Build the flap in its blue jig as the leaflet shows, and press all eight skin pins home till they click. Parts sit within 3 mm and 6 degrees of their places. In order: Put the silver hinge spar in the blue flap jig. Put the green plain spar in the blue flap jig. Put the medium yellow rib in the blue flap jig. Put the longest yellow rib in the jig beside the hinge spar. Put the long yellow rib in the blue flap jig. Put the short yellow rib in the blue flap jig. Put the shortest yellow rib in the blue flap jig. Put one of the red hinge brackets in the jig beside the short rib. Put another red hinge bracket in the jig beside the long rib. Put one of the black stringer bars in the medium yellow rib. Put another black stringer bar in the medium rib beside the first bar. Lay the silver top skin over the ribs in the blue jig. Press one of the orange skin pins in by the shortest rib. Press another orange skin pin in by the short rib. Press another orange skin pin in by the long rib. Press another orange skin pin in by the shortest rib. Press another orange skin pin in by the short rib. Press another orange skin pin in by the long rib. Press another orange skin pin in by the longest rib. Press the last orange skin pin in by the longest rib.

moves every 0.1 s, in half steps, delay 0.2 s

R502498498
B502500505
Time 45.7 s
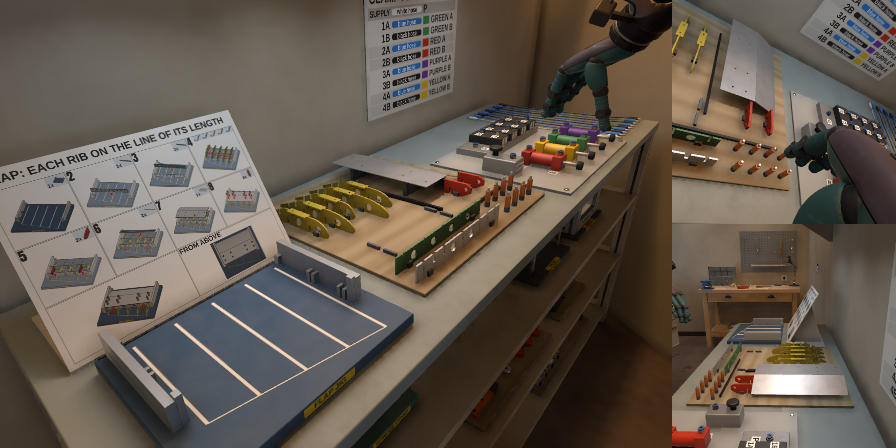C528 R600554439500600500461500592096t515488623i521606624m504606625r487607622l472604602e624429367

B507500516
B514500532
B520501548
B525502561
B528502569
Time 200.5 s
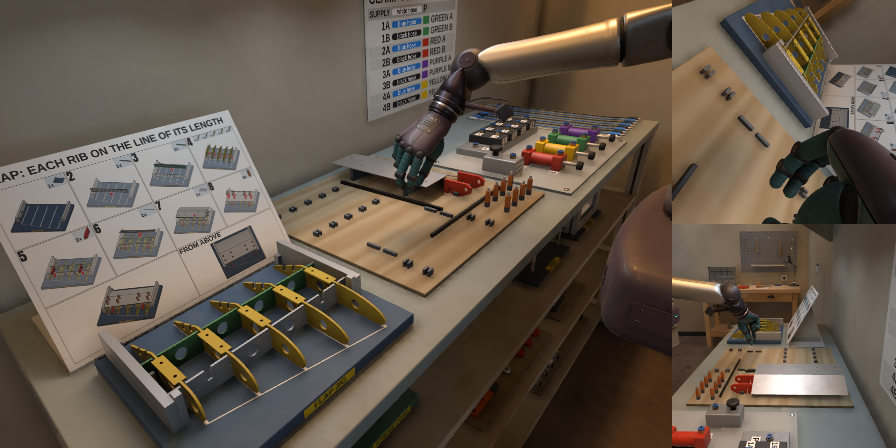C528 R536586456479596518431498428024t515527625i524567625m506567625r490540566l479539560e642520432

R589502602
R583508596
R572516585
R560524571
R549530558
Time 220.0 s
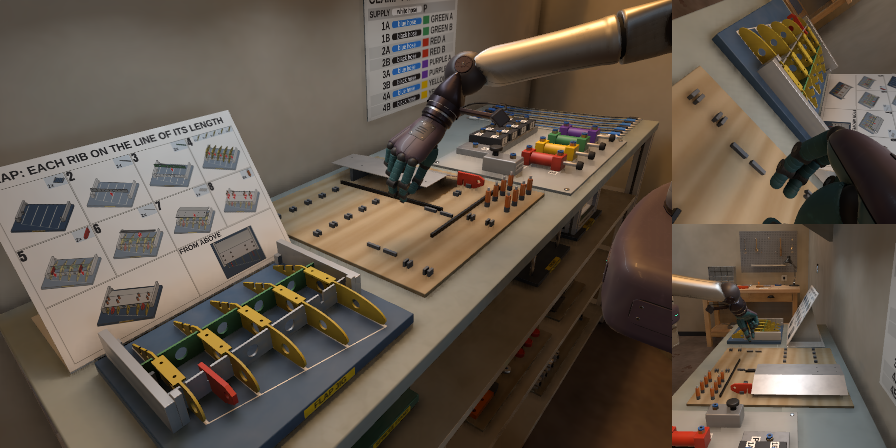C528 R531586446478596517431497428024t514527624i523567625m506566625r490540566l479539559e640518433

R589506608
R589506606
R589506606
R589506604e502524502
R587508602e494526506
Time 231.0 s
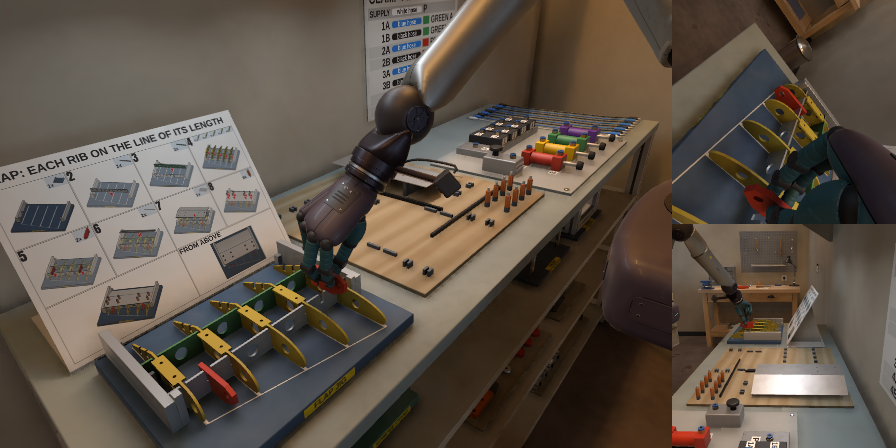C528 R493587379480596519430500429001t515538624i524554625m506555625r490543556l478542551e581479418

R504502498
R504506498
R504512498500502502500
R502516498
R502518498
R502520498
R504520500
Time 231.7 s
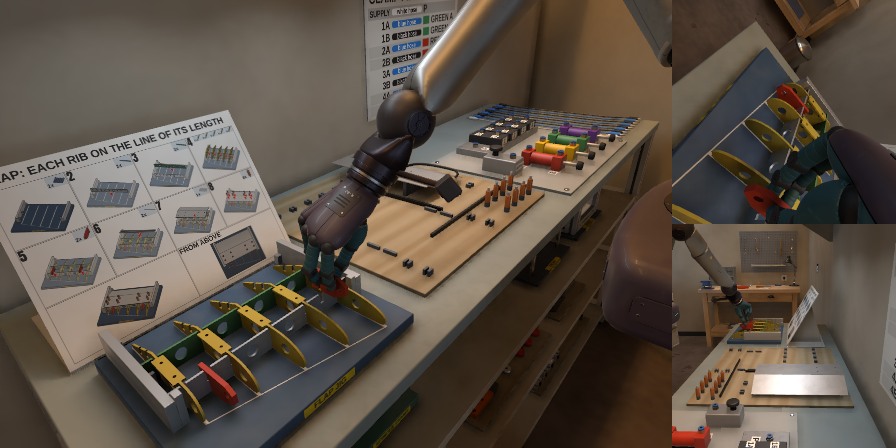C528 R494589379480596519430499429001t515538624i524554625m506555625r490543556l478542551e580478417

R504518500
R502514500
R502510500
hold
hold
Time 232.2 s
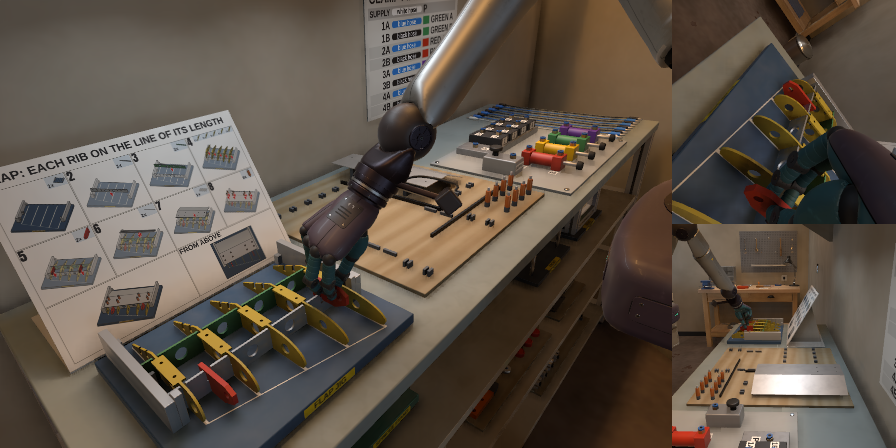C528 R494593378480596519429499429001t515538624i524554625m506555625r490543556l478542551e576478416

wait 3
R502498498
R500500498500500498500
hold
R500502500
R502502500
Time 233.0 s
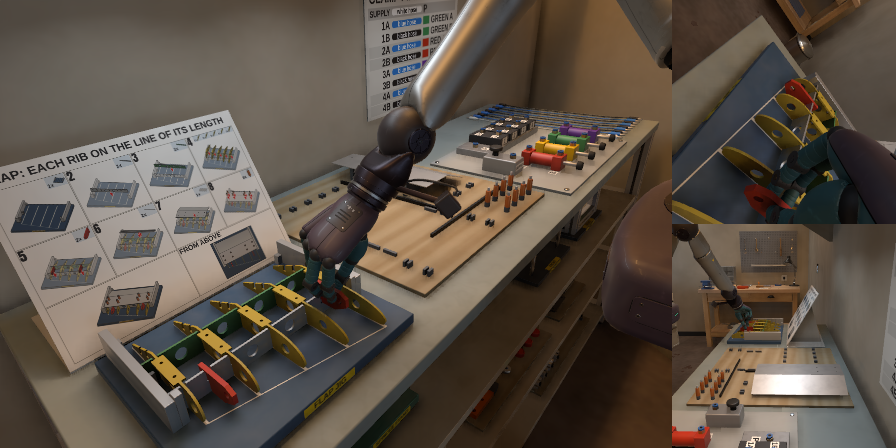C528 R493594378480596519429499429001t515538624i524554625m506555625r490543556l478542551e575479416

R502504500t502511496i498493497
R502504500
R502506500
R504506500
R504508500
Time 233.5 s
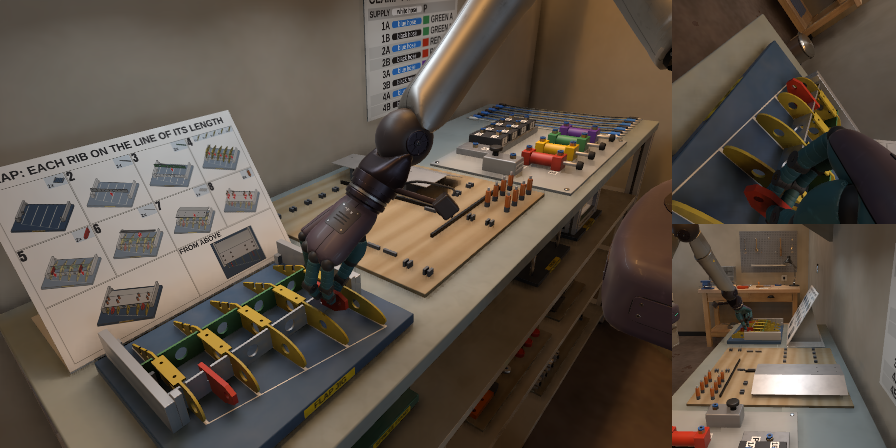C528 R493595378480596519429500429001t515538624i524554625m506555625r490543556l478542551e575479416

R504508498
R504508498
R502508498
R502508500
R502506500
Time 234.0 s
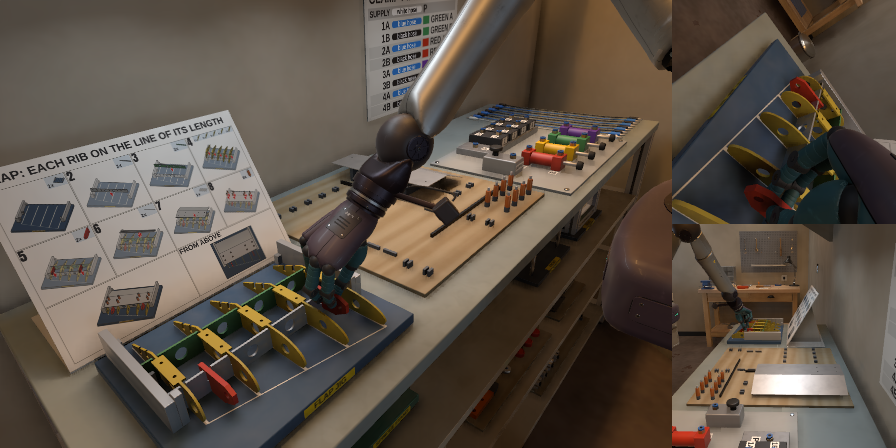C528 R493596378480596519429500429001t515538624i524554625m506555625r490543556l478542551e573480415

R504504500
hold
hold
hold
R502500500
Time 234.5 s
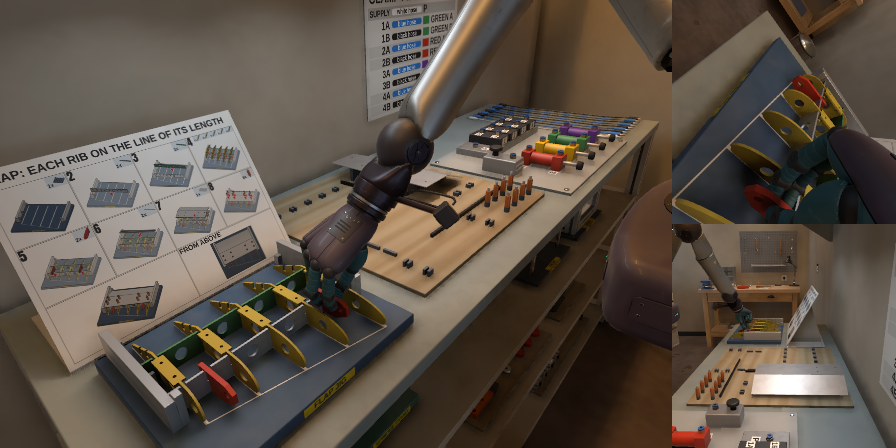C528 R493598378480596519429500429001t515538624i524554625m506555625r490543556l478542551e572480415

R502502500t502509497i499495498m500496498
Rt501503499i500498499m500499499
R502502500t500499500i500501500m500501500
Rt500497500i500503500m500503500
Rm500503500
Ri500502500
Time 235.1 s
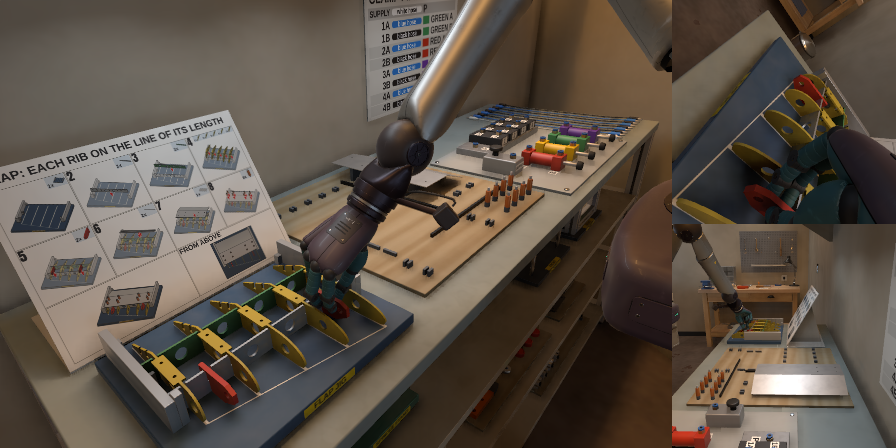C528 R493598378480596519429500429004t515537624i524556625m507556625r490543556l478542551e572480415

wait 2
R502494500
R502486500t500498500i500501500m500503500
R502474500
R504462500t500497500i500504500m500503500r500499502l500499501
R506452506r500498506l501497503
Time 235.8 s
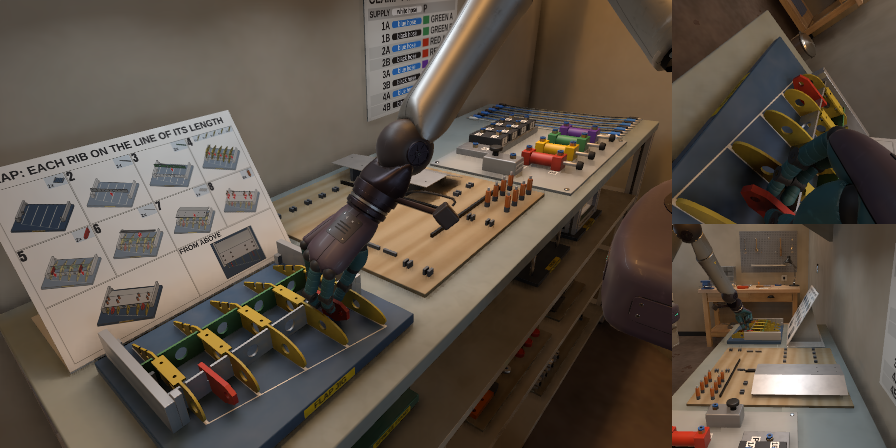C528 R493598378480596519429500429009t515534624i524558625m507559625r490543556l478542551e572480415

R513448515498504502500t500498500i500503500m500502500r500499504l501498506
R526450539496514502500r500497504l500499503
R541456562494528502500t500499500i500501500r500499505l500500502
R554466579492538500500t500499500l500500502
R560478587492544500500r500501503
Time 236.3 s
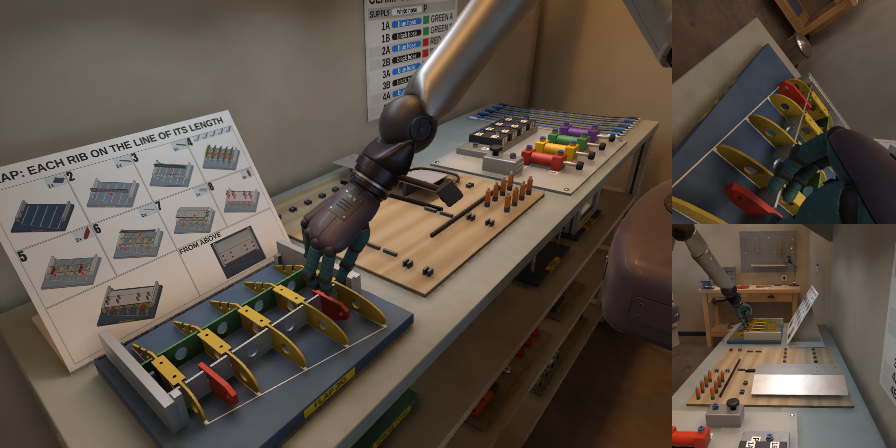C528 R495590380480596519428499431016t515531624i524562625m507563625r490541561l478540555e581478418

R564490587492544500500l500500502
R566496583492546500500r500500501
R568502579492546500500l501500501
R568502579492546500500l501500501
R566504579492544502500
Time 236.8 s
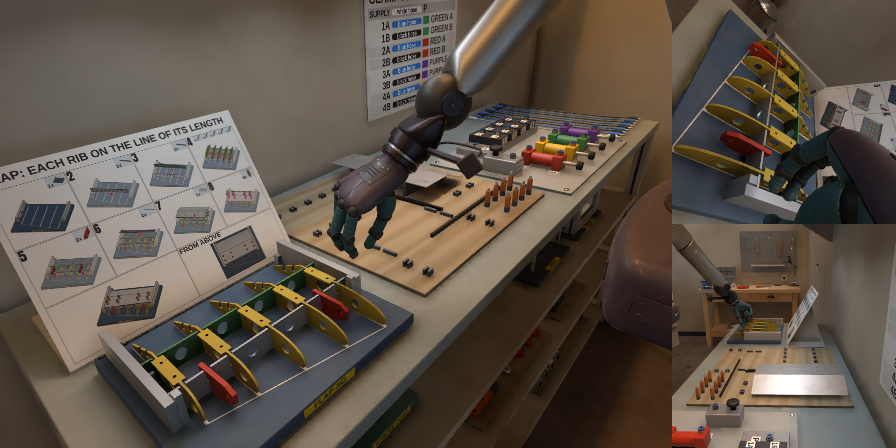C528 R506585396485597518412495453018t515530624i524563625m507563625r490540566l478540558e595471415

R564504579492546502500
R564504581490546502500
R562502583490546500500e533484484
R564502583492546500500e533488486
R564504581492544500500e527488487
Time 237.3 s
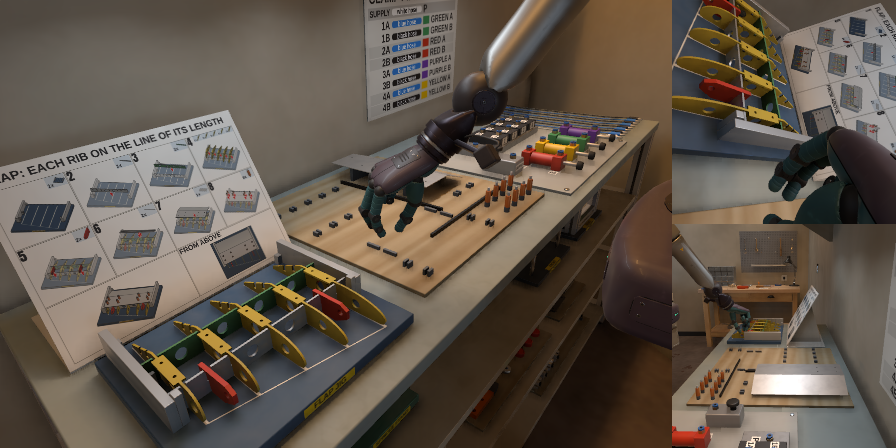C528 R517586410489598517403492479018t515530624i524563625m507563625r490540566l479540559e603466411

R564506577492544500500e525490489
R566506577492546500500
R566506579492546500500
R564506579492546502500
R564506581492546502500
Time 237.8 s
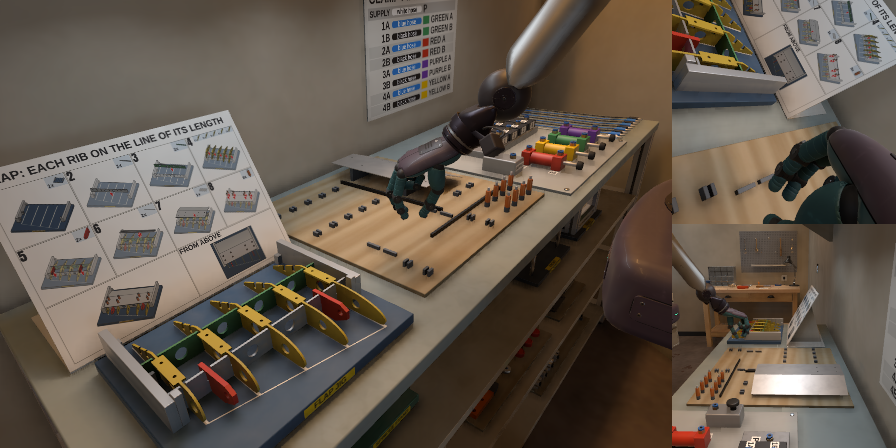C528 R531587427493599513401491513018t515530624i524563625m507563625r490540566l479540559e609465409

R566506579492546500500
R566506579492546500500
R566506579492544500500
R566506579492544500500
R566508581492544500500
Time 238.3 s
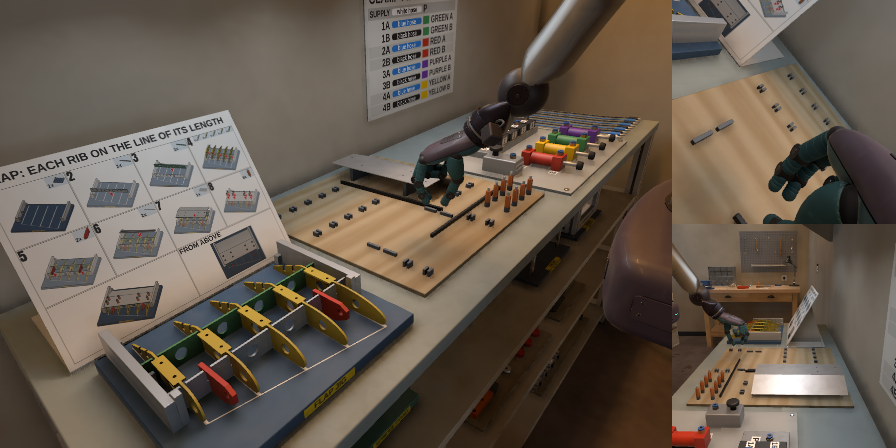C528 R544589442495600509410492543018t515530624i524563625m507563625r490540566l479540559e613464408

R566510577492540500500
R566514575494534500500
R566520571496522500500
R561526567
R559528565
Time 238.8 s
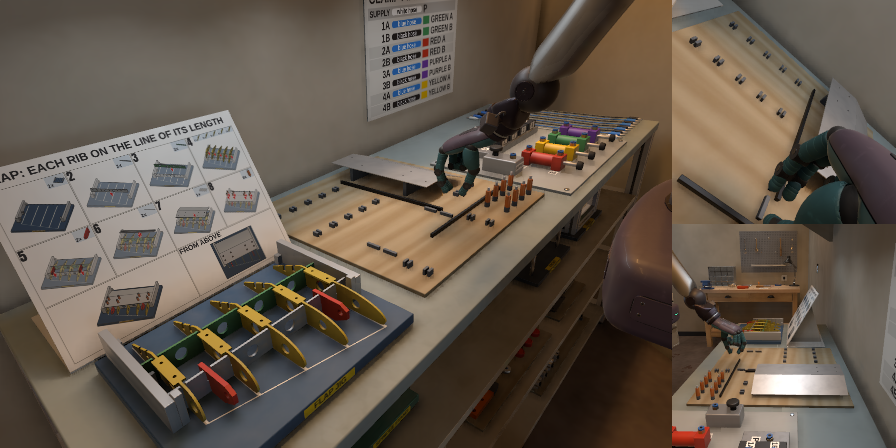C528 R556591457497600504425495566018t515530624i524563625m507563625r490540566l479540559e617466410

R555530561
R544534548
R532536532
R519534515
R510528506
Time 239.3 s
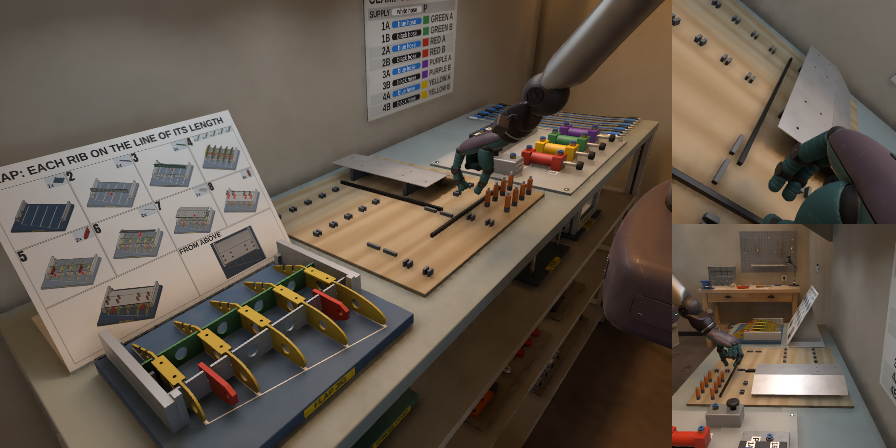C528 R566596469497600503429496570018t515530624i524563625m507563625r490540566l479540559e629475416

hold
hold
hold
R500500498
hold
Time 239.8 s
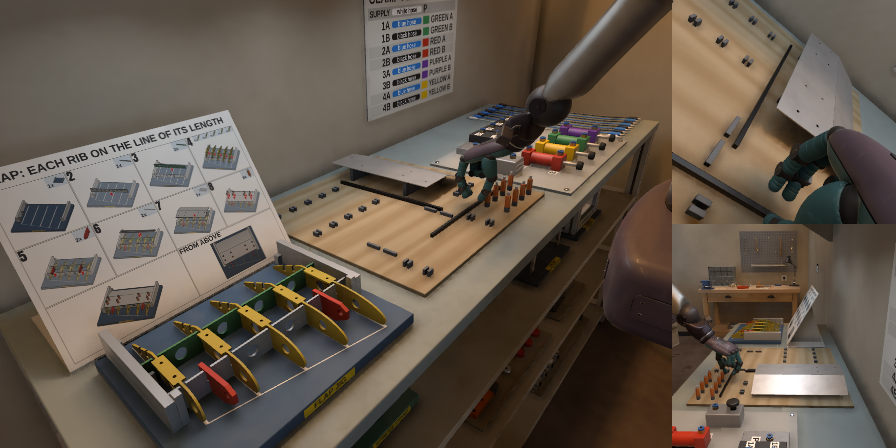C528 R570602472497600503429495570018t515530624i524563625m507563625r490540566l479540559e631480419

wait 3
R500498498
hold
hold
R500500496
R502502494
R502508492500502500500
R504514492
R504516492
R502518494
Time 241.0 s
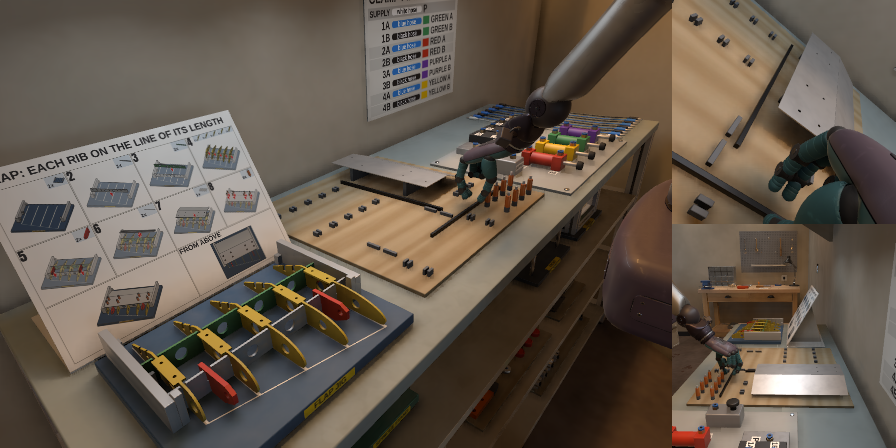C528 R570602472497600503429495570018t515530624i524563625m507563625r490540566l479540559e630480419

R502514496
R500510498
R500504498
hold
hold
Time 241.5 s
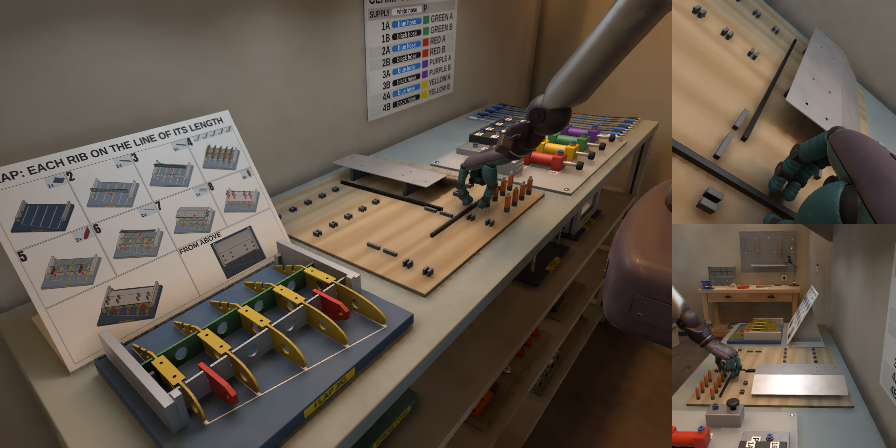C528 R570606471497600503429496571018t515530624i524563625m507563625r490540566l479540559e629481421

R500502500500500498500
R498504500498500498500
R498506502
R500506500
R500506500
